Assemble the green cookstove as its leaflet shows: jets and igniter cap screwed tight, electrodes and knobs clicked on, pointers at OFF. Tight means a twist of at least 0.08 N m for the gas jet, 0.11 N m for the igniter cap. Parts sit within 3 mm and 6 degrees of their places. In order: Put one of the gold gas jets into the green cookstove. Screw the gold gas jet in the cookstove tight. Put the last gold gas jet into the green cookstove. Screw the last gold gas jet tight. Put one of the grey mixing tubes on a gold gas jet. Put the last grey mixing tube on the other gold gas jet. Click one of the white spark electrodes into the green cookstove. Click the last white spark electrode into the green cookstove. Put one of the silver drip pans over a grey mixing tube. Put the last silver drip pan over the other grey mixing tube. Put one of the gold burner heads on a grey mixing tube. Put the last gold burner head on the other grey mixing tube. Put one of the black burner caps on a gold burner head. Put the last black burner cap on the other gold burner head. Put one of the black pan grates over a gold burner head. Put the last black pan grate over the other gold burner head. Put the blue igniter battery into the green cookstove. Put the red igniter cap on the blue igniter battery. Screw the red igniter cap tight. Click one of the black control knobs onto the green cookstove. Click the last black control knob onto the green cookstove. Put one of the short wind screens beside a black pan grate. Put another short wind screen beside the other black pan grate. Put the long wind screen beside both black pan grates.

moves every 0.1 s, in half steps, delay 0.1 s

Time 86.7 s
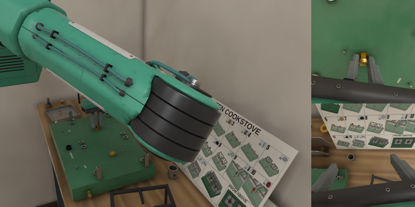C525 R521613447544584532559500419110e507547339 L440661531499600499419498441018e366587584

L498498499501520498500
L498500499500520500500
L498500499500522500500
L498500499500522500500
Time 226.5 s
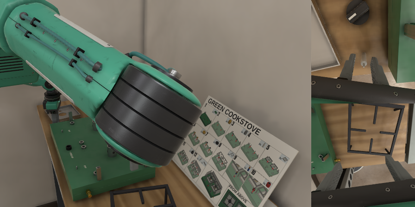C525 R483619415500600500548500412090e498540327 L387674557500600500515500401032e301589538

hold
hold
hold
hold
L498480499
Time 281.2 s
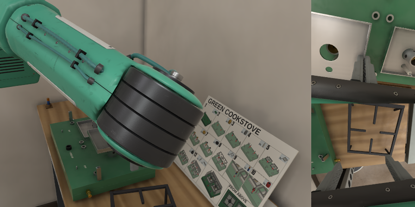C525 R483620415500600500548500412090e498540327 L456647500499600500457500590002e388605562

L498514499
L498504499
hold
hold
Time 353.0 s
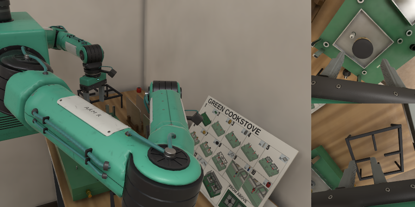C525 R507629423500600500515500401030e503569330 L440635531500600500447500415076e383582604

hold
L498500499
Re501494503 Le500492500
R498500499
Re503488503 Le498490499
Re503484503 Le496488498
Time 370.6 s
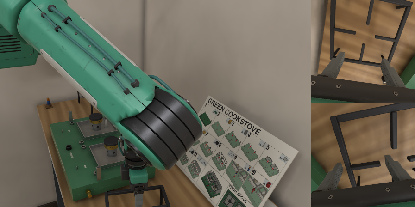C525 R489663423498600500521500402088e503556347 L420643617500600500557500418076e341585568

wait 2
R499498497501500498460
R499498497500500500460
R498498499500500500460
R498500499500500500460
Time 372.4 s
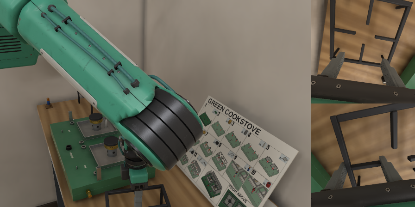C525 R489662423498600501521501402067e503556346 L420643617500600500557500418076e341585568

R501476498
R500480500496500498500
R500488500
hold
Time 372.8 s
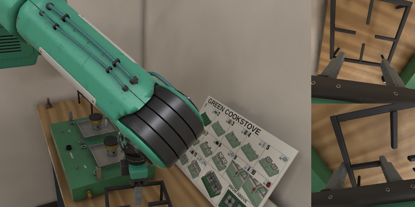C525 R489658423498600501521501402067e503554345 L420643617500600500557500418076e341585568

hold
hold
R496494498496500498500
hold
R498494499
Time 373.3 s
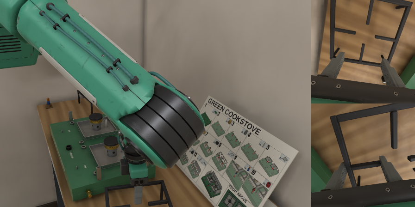C525 R489658424499600500521500402067e503554345 L420643617500600500557500418076e341585568

hold
hold
R500480496
R500466496
R499452497
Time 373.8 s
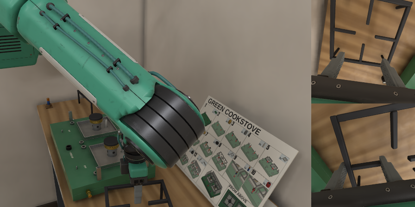C525 R489656423499600500521500402067e503553345 L420643617500600500557500418076e341585568

R496442498e508472491
R498436499e507468488
R496436498e505470487
R499434497e504470486
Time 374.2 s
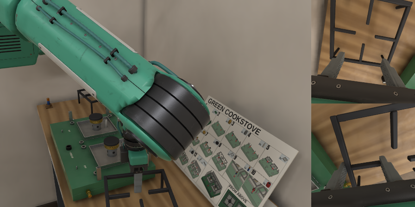C525 R489645423499600500521500402067e504548342 L420643617500600500557500418076e341585568

R497432501e505472489
R496434509e508480497
R490440519e512490507
R482462536498496499500e520508530
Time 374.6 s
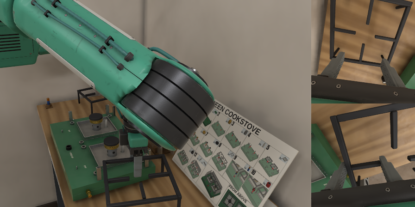C525 R489631424499600500521500402067e504542339 L420643617500600500557500418076e341585568

R475482553498494499500e526526550
R471492557498494499500e528534562
R471492557498494499500e525534563
R471494557498494499500e524534567
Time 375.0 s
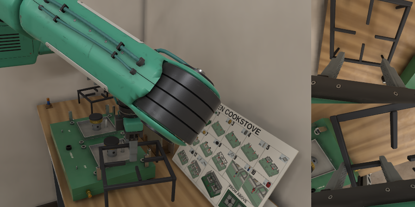C525 R484627434499600500524500403067e509546348 L420643617500600500557500418076e341585568

R471494557498494499500e522532570
R469494557498494499500e520532571
R471494557498494499500e515530572
R471496557498494499500e513528573
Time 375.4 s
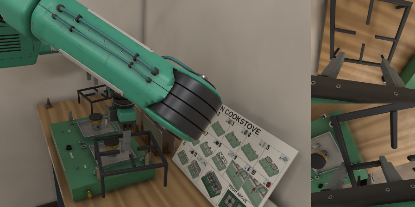C525 R478626447499600500529500404067e513554363 L420643617500600500557500418076e341585568

R471496557498494499500e510526574
R473496554496494498500e508522573
R475494553498494499500e507518570
R475494554498494499500e505518570
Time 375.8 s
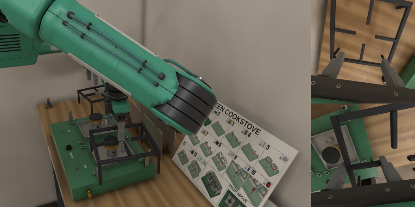C525 R472627460499600500533500406067e514560378 L420643617500600500557500418076e341585568

R474494556498494499500e502518572
R473494558498494499500e497514573
R473494558498494499500e495514574
R473494558499494497500e494512571
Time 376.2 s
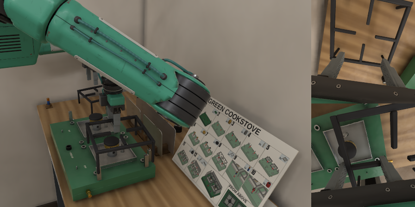C525 R467627474498600500537500407067e514564394 L420643617500600500557500418076e341585568

R474494556499494497500e492510570
R477494553498494499500e491506568
R477496553498494499500e488506564
R478506552498494499500e485508561
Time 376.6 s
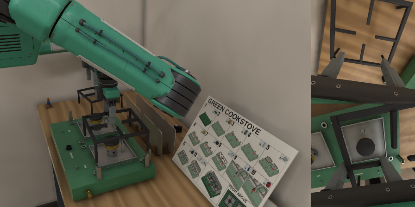C525 R461627487499600500541500409067e512567409 L420643617500600500557500418076e341585568

R478518547498496499500e481512555
R484536528e481516533
R491548507
R495550496
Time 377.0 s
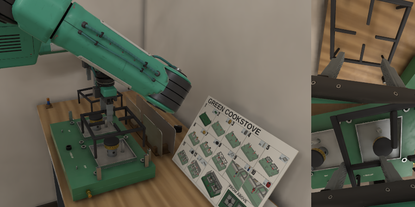C525 R457632497498600500544501410067e507570419 L420643617500600500557500418076e341585568

R498540495
R498530495
R499518497
R499506497
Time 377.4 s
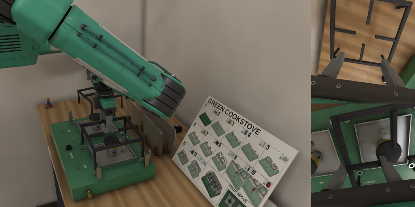C525 R456643497498600500544501410067e505573418 L420643617500600500557500418076e341585568

hold
hold
hold
hold
R501494494
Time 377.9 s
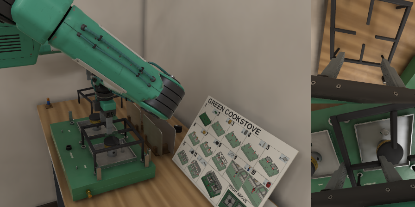C525 R456644497498600500544501410067e504574418 L420643617500600500557500418076e341585568

hold
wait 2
R502496496
R502498494
R502498494
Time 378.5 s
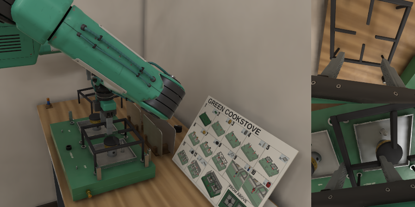C525 R457644497498600500544501410067e504574418 L420643617500600500557500418076e341585568

R500498496
hold
hold
hold
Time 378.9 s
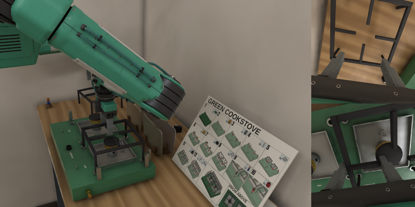C525 R457645497498600500544501410067e504574418 L420643617500600500557500418076e341585568

hold
R499496497
hold
R499496497
R499496497
R500498496
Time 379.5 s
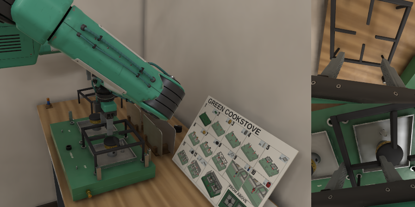C525 R457645497498600500544501410067e504574418 L420643617500600500557500418076e341585568

R500498496497498497500
R499498497
R499498497
hold
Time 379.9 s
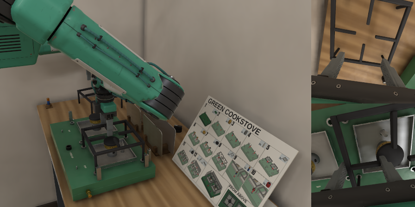C525 R457646497499600499545500410067e504574418 L420643617500600500557500418076e341585568

R500498496
R500498496
R500498496
R502498496
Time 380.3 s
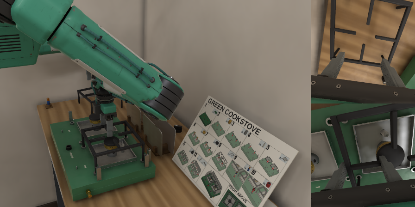C525 R457647497499600500545500411067e504574418 L420643617500600500557500418076e341585568

hold
R500498496
R500498496
R499494497
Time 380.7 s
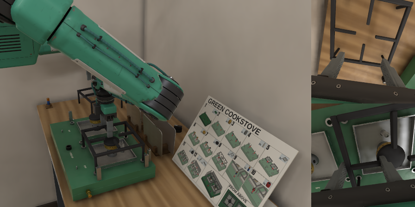C525 R457648497499600499544500410067e504575418 L420643617500600500557500418076e341585568

hold
hold
R500494496
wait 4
R500496496
hold
hold
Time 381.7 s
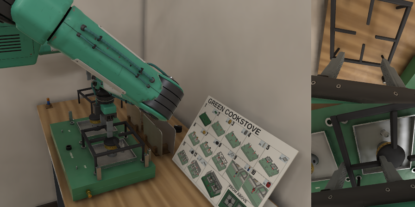C525 R457647497499600499545500410067e504575418 L420643617500600500557500418076e341585568

R502496496
hold
R500496496
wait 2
R500500496502500501514
R500500496502500501513
hold
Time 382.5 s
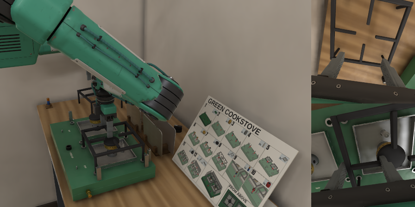C525 R457647497499600500544500410078e504575418 L420643617500600500557500418076e341585568

hold
hold
hold
R499488497
R499476497
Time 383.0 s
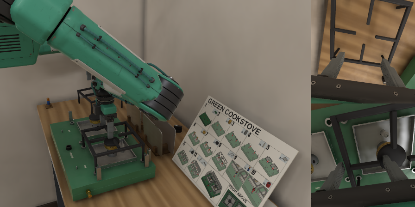C525 R457647497499600500544500410080e504575418 L420643617500600500557500418076e341585568

R498460499
R498454499
R499456497
R501462498
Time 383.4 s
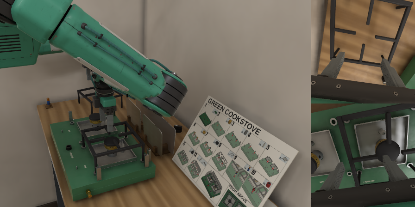C525 R457639497499600500544500410080e506572419 L420643617500600500557500418076e341585568

R500478496
hold
hold
hold
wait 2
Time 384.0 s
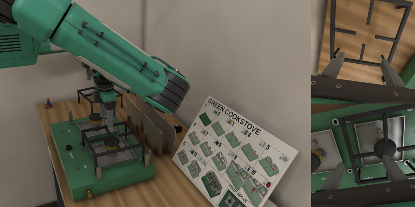C525 R457635497499600500544500410080e507570419 L420643617500600500557500418076e341585568

R498498499
hold
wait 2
R503494488500492500500 L502498494500500500512
R506490476500484500500 L507500494
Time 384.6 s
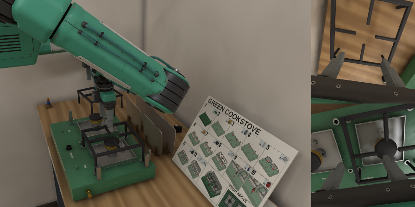C525 R457635497499600500544500410080e507570419 L420643617500600500557500418076e341585568

R507486464500478500500 L509500493
R508482456500474500500 L512500492
R510478450500472500500 L513500490
R511476448500468500500 L513502490
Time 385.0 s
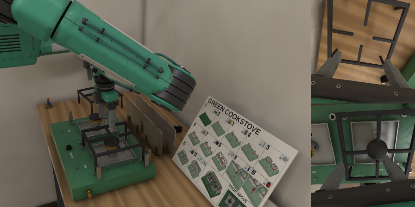C525 R458633490499600500558500419080e511566414 L422643616500600500557500418088e343586568

R511476448501466498500 L515502491
R512478446501468498500 L515502491
R512480446500468500500e518474458 L515502491
R513482449498468499460 L515504491
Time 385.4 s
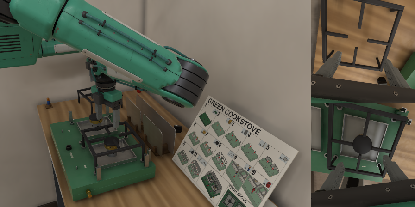C525 R461628479500600500576500435080e517559406 L426644615500600500557500418088e345587567

R513486449498468499500 L513504490
R514492452500466500500 L513502490
R513496453500466500500 L514500493
R513496453500468500500 L514500493
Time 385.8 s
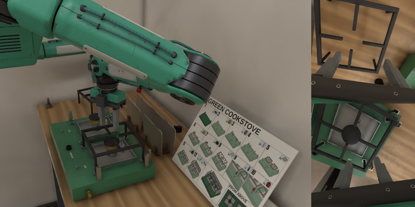C525 R464625469500600500590500457040e520553396 L429646613500600499558500418088e348588567

R511500453500468500500 L514502493
R511502453500468500500 L515502491
R513500453500468500500 L515502491
R513498453500468500500 L513504490
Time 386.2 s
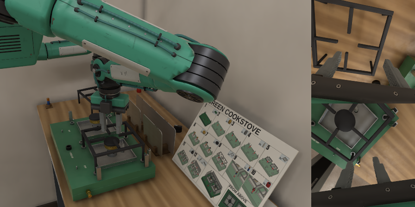C525 R467625459500600500598500481040e522547387 L432646612500600500558500418088e351589567

R513498455500468500500 L513506490
R513498455500466500500 L512508492
R514496456498466499500 L509510495
R514498456498468499500 L506512496
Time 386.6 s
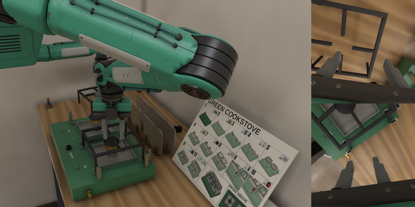C525 R470625449500600500600500506040e523541378 L435648611500600500557500418088e354590566

R514498456500468500500 L503514497
R513498455500468500500 L501514498
R511498459500472500500 L499512497
R509500465500476500500 L497510497
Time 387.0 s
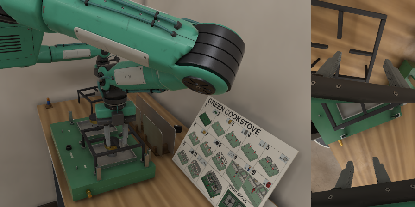C525 R474624440500600500595500531040e522535369 L437652611500600500558500418088e355591565

R507500475500482500500 L496508498
R502500479500488500500 L498506499
R500498489
hold
